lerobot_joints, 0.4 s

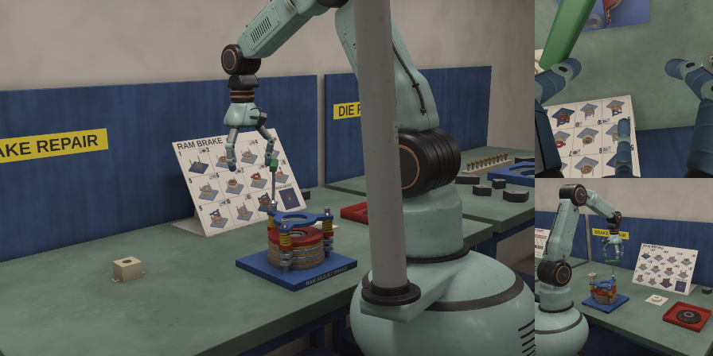R joints 5 15 99 1 60 -51, 472 -40 248, 0 1 -100, 71 71 0, 99, tips 0 -58 147, 49 29 147, -49 29 147. Torso joints 307. Base. Camera -452 895 491, 66 -72 -21, -74 -67 -3
{"j1.pos": 5.1, "j2.pos": 15.4, "j3.pos": 99.3, "j4.pos": 1.1, "j5.pos": 59.8, "j6.pos": -50.5, "grip.pos": 69, "thumb_x.pos": 0.0, "thumb_y.pos": -58.5, "thumb_z.pos": 146.6, "index_x.pos": 49.2, "index_y.pos": 28.6, "index_z.pos": 146.7, "middle_x.pos": -48.7, "middle_y.pos": 28.6, "middle_z.pos": 146.8, "t1.pos": 306.5, "forward.pos": 0.0, "left.pos": 0.0, "turn_left.pos": 0.0}

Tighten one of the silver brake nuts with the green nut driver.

{"j1.pos": 6.1, "j2.pos": 7.0, "j3.pos": 111.7, "j4.pos": 1.1, "j5.pos": 55.5, "j6.pos": -62.0, "grip.pos": 70, "thumb_x.pos": 0.0, "thumb_y.pos": -60.3, "thumb_z.pos": 146.6, "index_x.pos": 49.6, "index_y.pos": 29.2, "index_z.pos": 146.6, "middle_x.pos": -48.3, "middle_y.pos": 28.8, "middle_z.pos": 147.0, "t1.pos": 306.5, "forward.pos": 0.1, "left.pos": 0.0, "turn_left.pos": 0.0}
